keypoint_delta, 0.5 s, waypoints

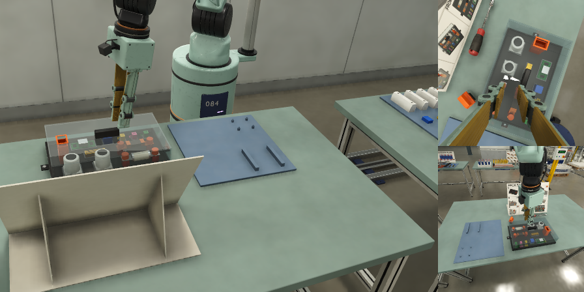R -214 657 1083, -12 99 -9, -56 0 83, 32. Base. Camera 1617, 5 56 83, 100 -10 0

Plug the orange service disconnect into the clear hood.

R585525435542502540511502486 B500500500
